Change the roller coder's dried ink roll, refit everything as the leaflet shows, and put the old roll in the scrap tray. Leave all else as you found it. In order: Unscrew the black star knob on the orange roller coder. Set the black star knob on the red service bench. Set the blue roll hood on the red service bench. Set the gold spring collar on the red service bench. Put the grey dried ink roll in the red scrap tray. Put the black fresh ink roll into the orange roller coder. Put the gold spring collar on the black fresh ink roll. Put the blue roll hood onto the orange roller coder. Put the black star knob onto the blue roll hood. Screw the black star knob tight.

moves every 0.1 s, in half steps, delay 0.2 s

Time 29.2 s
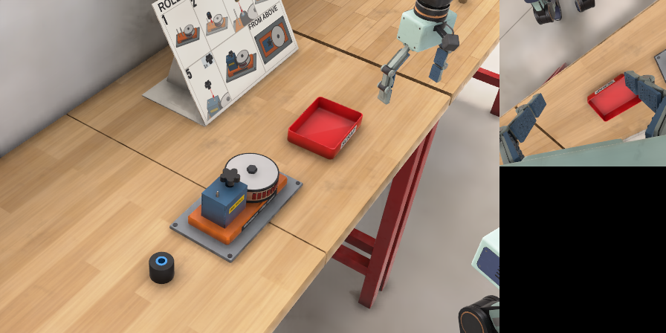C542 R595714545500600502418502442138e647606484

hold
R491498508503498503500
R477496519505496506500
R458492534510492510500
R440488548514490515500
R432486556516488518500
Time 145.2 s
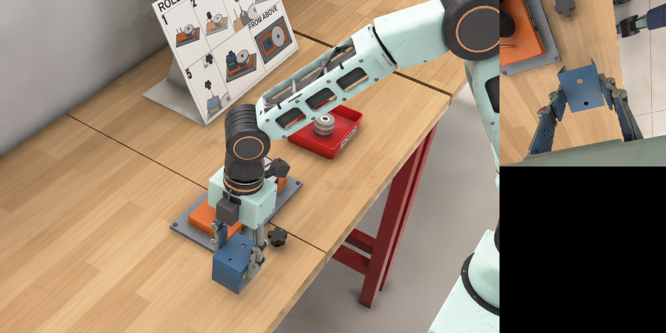C542 R507734449498600500583502444057e582614450

R491458554
R492462559
R491464562
R491468564
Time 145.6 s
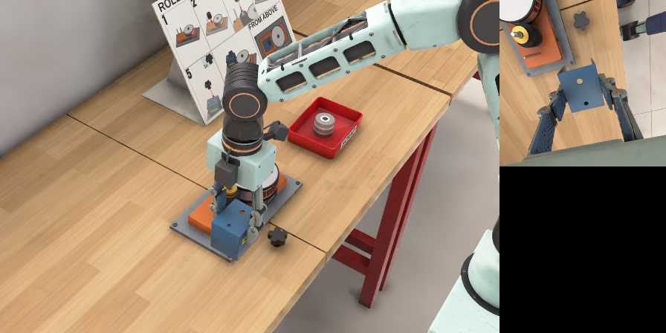C542 R506722461498600499583501444057e584613452

R489478568
R488490570
R486496571
R485500569
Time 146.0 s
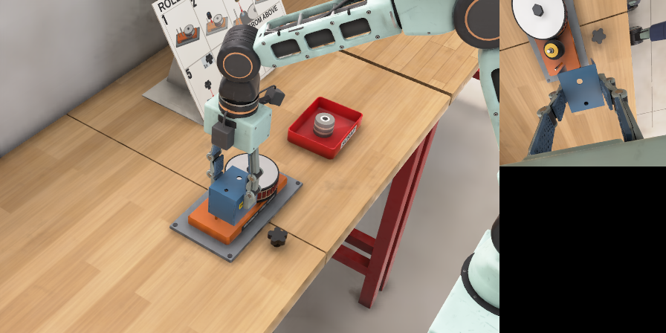C542 R503717476498600499583501444057e583615457

R489504556
R493506538
R496510518
R496510505
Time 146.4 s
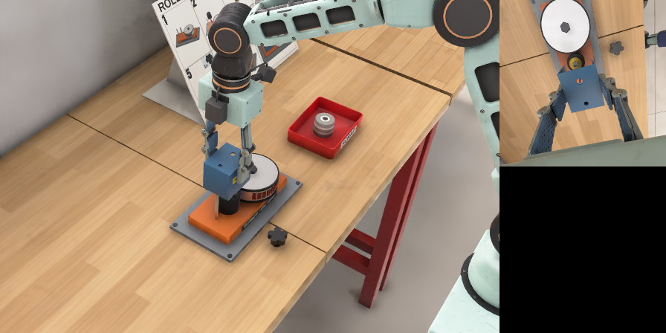C542 R501718487499600499583501444057e580619463

R500508500
hold
hold
hold
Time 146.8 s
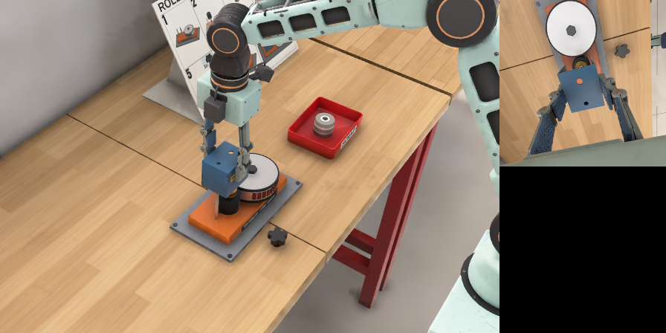C542 R501720489498600500583501444057e580619463

R499502498
R499508496
R499516496
R499522498
R500526500
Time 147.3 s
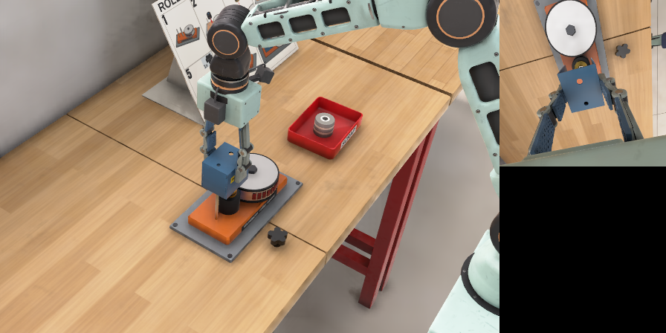C542 R500722488498600500583501444057e579620463

R501528502
R500530500
R500530500
R502530499
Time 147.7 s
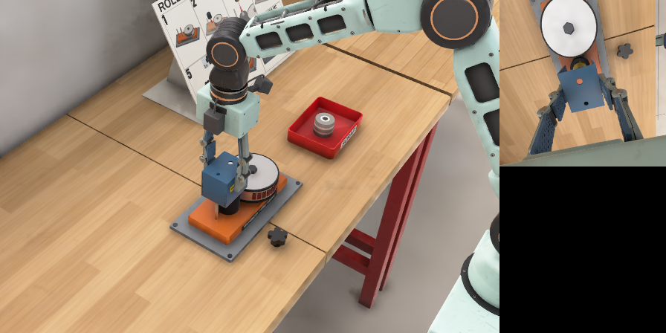C542 R500727488498600500583501444057e577621465

R502526499
R500520500
R500516500
hold
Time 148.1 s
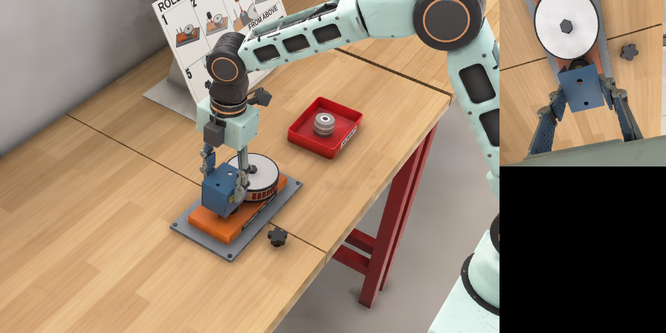C542 R500734488498600500583501444057e575623466

hold
hold
hold
R500502503
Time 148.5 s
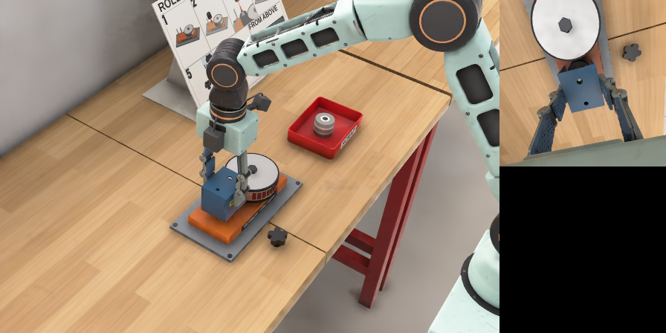C542 R500735488498600500583501444057e575623466

R500504503
R501506502
R500508500
R500510500
R500512500
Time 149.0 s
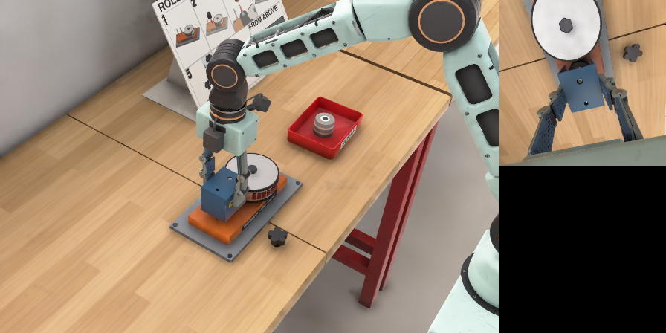C542 R500736488498600500583501444057e575624467

R500512500
R500510500
R500510500
R500508500
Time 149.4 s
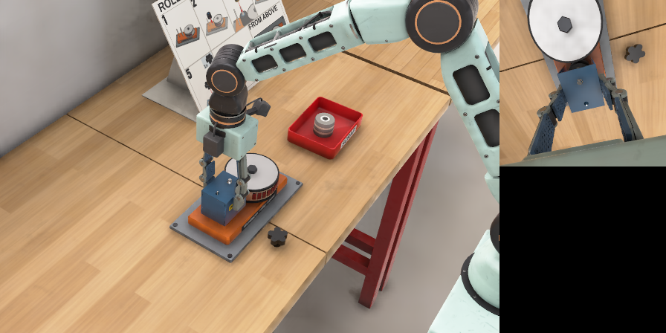C542 R500739488498600500583501444057e574625467

R500506500
R500508500
hold
hold
R500504500
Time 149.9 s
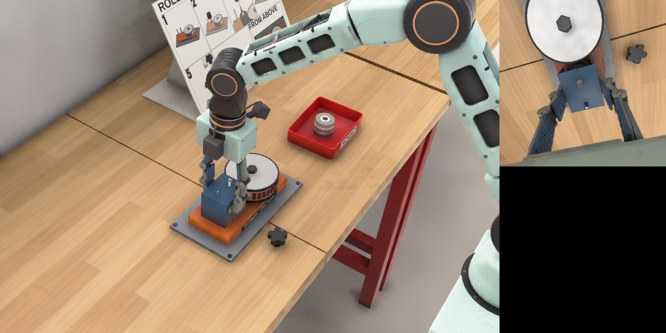C542 R500740488498600500583501444057e573625467

R500502500500500500517
hold
hold
hold
hold
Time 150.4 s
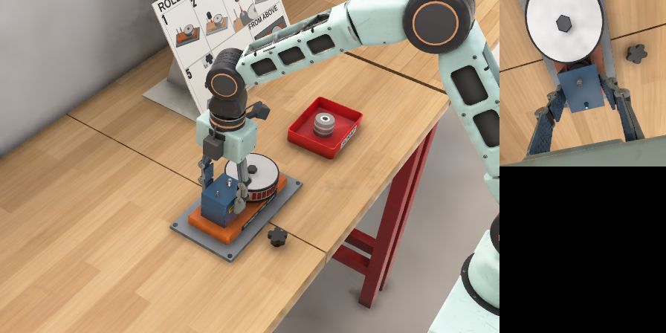C542 R500740488498600500583501444074e573625467

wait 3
R500484500
R500466500
R500452500
R502450499500498500497
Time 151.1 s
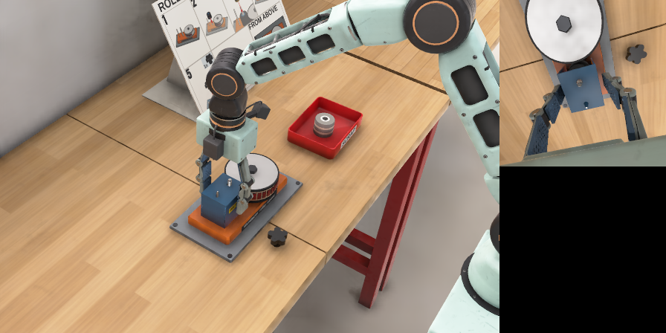C542 R500737488498600500583501444074e575624466

R503456500500492500500
R506470501500484500497
R512480496499474498500
R521486492499466498497
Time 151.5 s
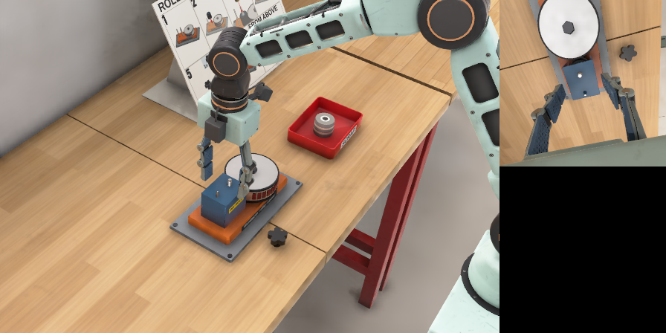C542 R501728488498600500585502448070e578621465

R526490488500464500500
R528494487500462500500
R526494488500462500500
R526496488500464500496
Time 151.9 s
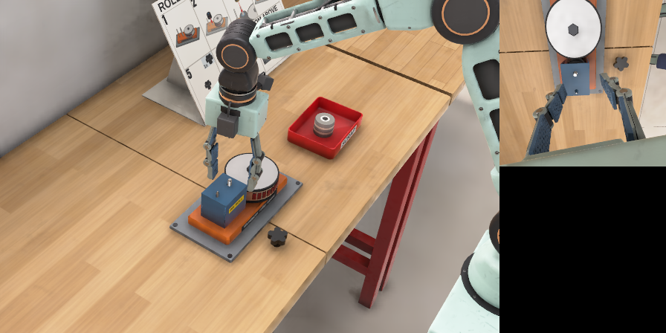C542 R506725486498600499597502474066e583617464

R528496487500464500500
R528498487499462498497
R527502489499462498500
R527510489499464498500
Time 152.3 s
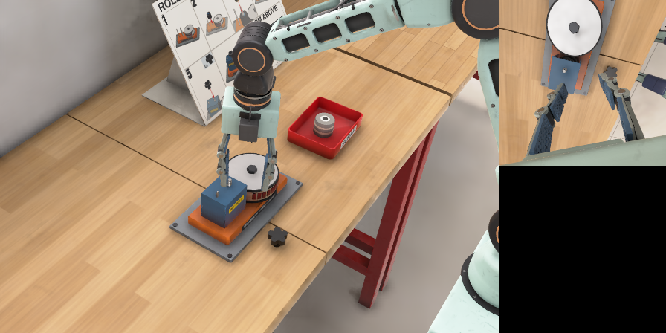C542 R512724483498600499600502499061e589614462

R526514488500464500500
R528518487500464500496
R526520485500464500500
R528520487500464500500
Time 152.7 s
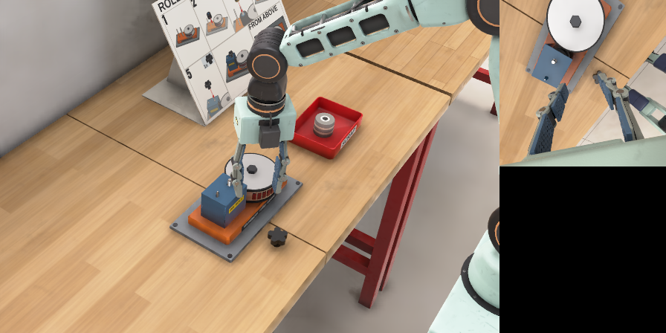C542 R518727480499600498595501531055e592613462

R528518487500464500500
R526520488500462500500
R522532489499462498500
R517544492499464498500
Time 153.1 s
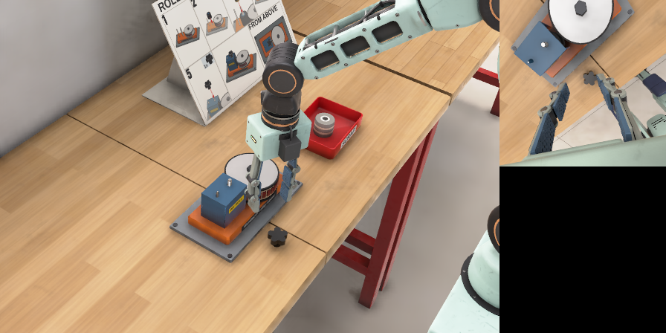C542 R524731477499600498585502553055e596612461

R511554492500464500500e483512518
R508558494500464500500e477516520
R506550495500470500500
R504538499500480500500
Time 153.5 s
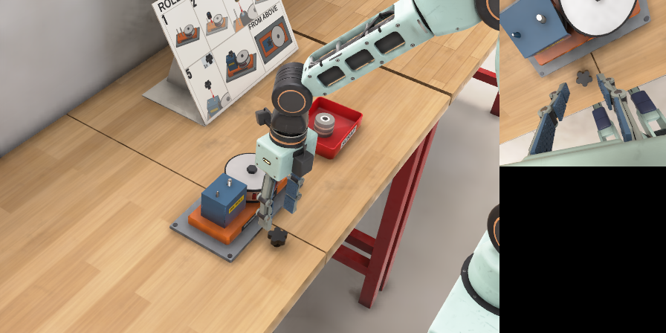C542 R527741476500600498566501575055e592614465

R504528499500490500500
R502524499
R500520500
R500518500
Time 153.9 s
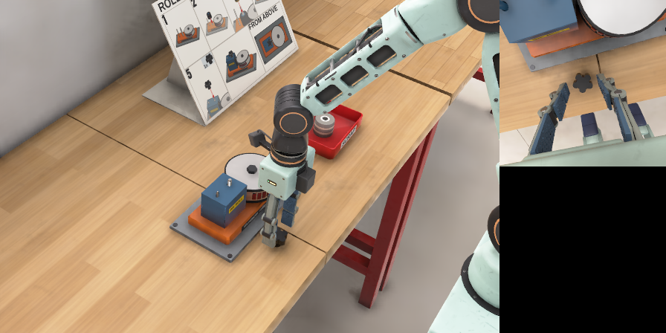C542 R528750475501600498556501583055e589617469

R500514500
R498510501
R498506501
hold
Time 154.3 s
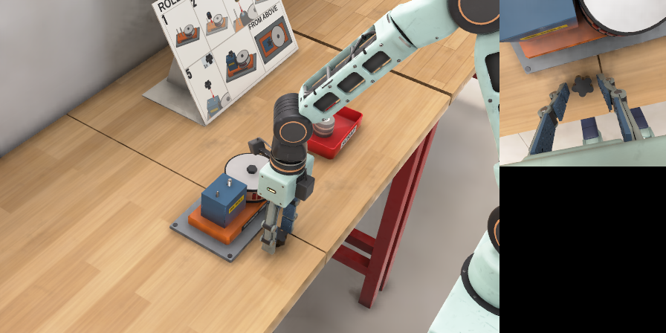C542 R528753475501600498556501583055e587618470

hold
R502500499500500500490
R500500497500500500460
R500500497500500500460
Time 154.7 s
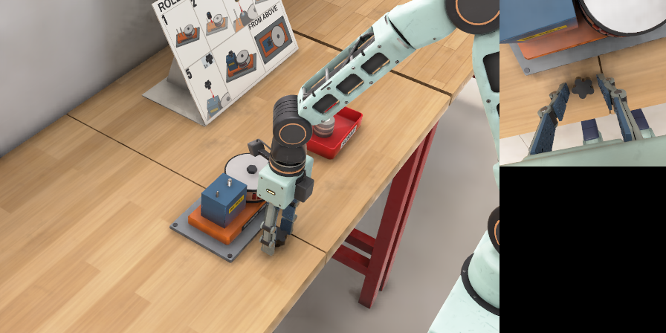C542 R528754475501600498556501583054e587618470

R500500500500500500460
R500500500500500500490
R500500500500500500490
R500500500500500500490
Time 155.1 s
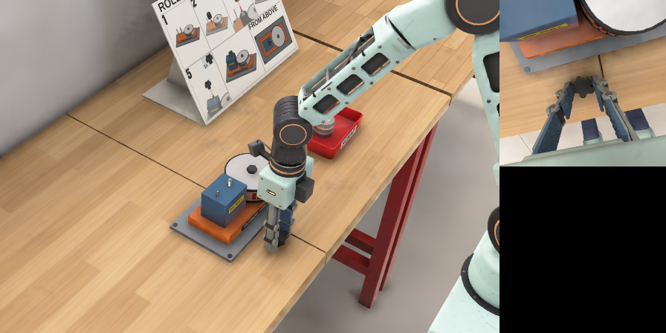C542 R528754475501600498556501583035e587618470

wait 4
R500492500
R500484500
R500478500
R500474500
R497470502
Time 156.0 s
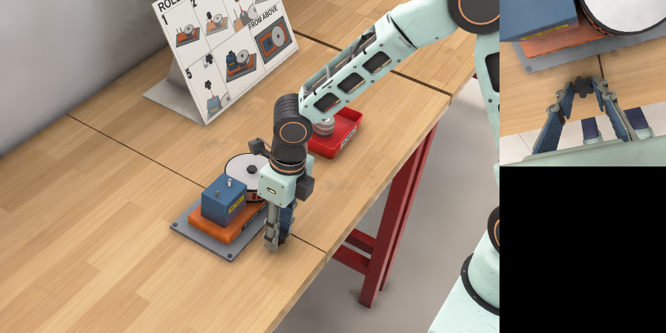C542 R528751475501600498556501583035e589617469

R494464505
R492450506
R490438507
R482436513
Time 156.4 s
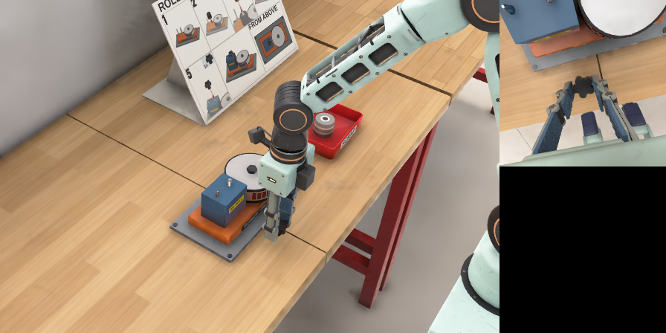C542 R527742476501600498556501583035e593614466

R472442519
R461448525
R456456528
R451464532
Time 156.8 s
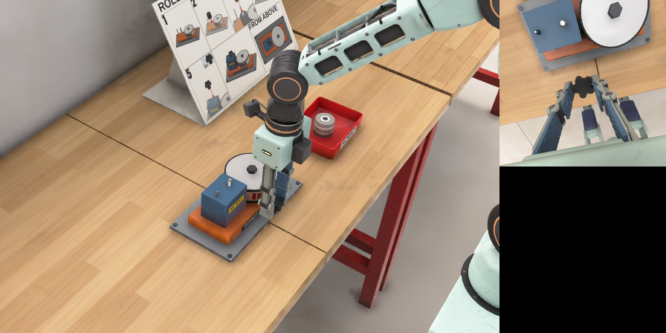C542 R522730479501600498556501583035e595613465

R448472534
R445488537
R447500535
R458510527
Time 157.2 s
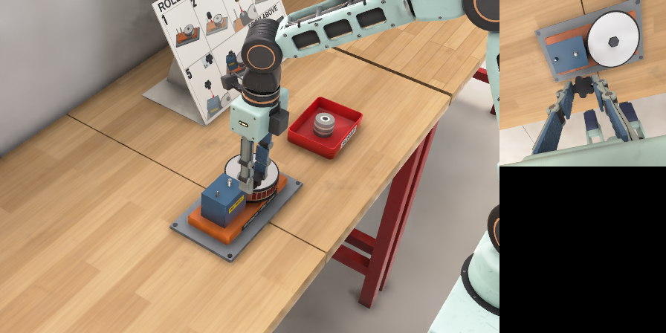C542 R510723487501600498556501583035e588618470

R473514518
R489514508
R496514501
R499508498
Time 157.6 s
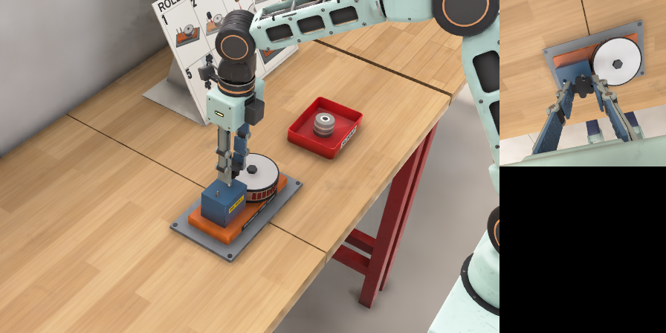C542 R503725491501600498556501583035e583623474

hold
hold
R503500500
R503502500
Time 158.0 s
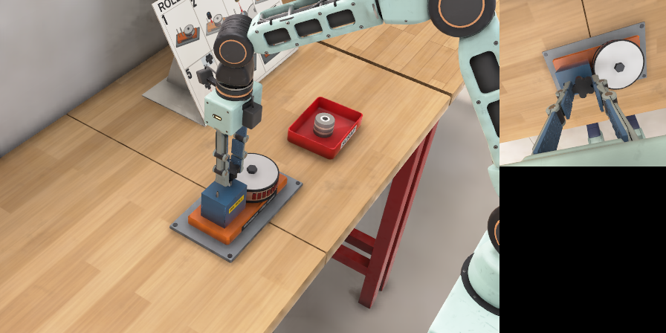C542 R503726491501600498556501583035e583623474

R502506499
R500508500
R500508500
R500508500
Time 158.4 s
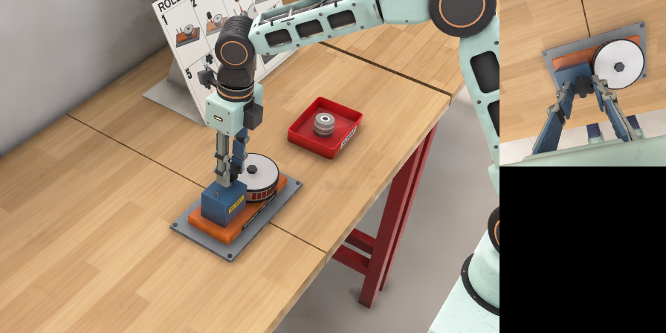C542 R503727491501600498556501583035e583623474

R500508500
R500508500
R500506500
R500506500
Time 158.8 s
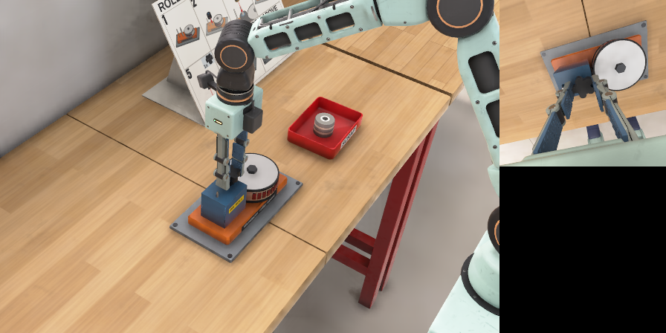C542 R503729491501600498556501583035e582624475

hold
hold
R500506500500518500500
R500506500500538500500
R500506500500558500500
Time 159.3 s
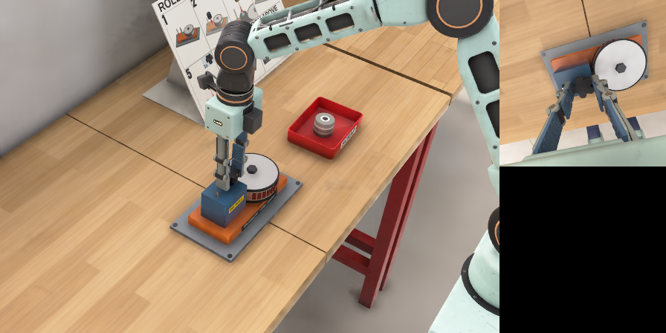C542 R503729491501600498560501580035e582624474

R498506501500574500500
R500506503500582500500
R500506503500584500500
R500506503500584500500
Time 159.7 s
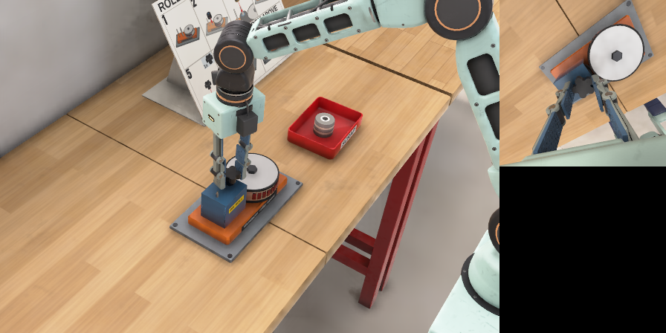C542 R503729491500600498588501547035e580623471

R500506503500584500500
R500506503502584499500
R501506502502584499500
R502506503502584499500
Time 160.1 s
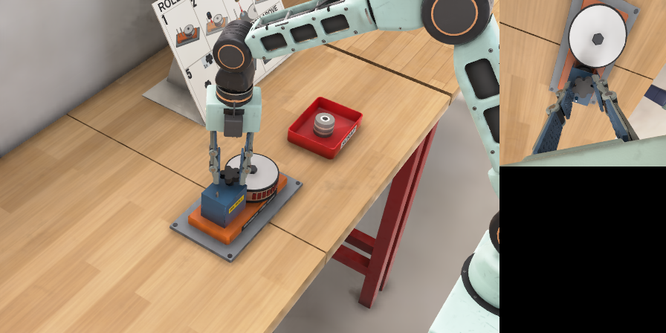C542 R503729492499600498599501486035e578622467

R502506503502584499500
R502506503502584499500
R502506503502584499500
R502506503502586499500
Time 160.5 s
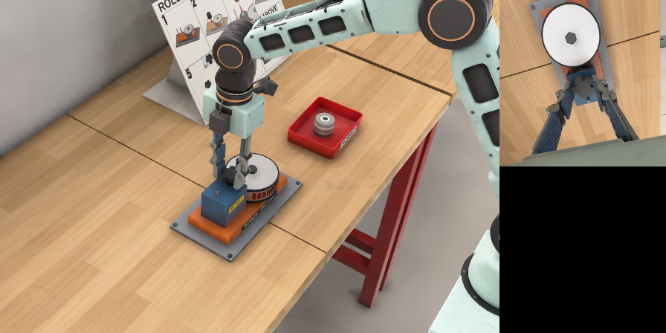C542 R503729492498600500572501431035e577621463

R503506500502584499500
R503506500502584499500
R503506500500584497500
R503506500500584497500
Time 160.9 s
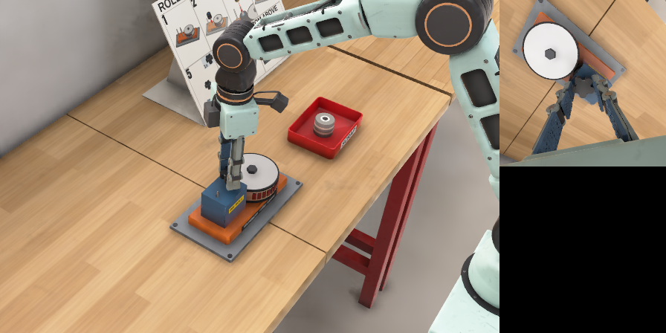C542 R503729493498600501510501400035e575620460

R503506500502584499500
R503506500502584499500
R504506499499584498500
R504506499499584498500
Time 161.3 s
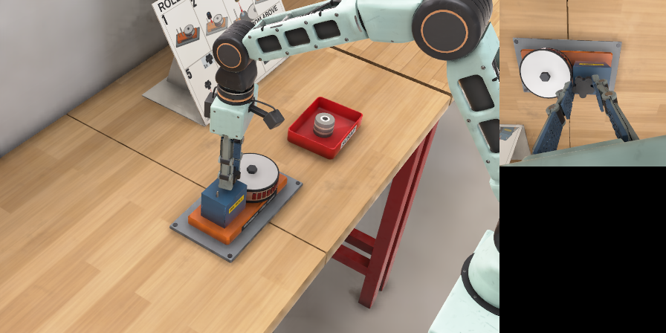C542 R504729493499600502449501414035e574620456

R503506498500584497500
R503506498500584497500
R503506498499584498500
R503506498499582498500
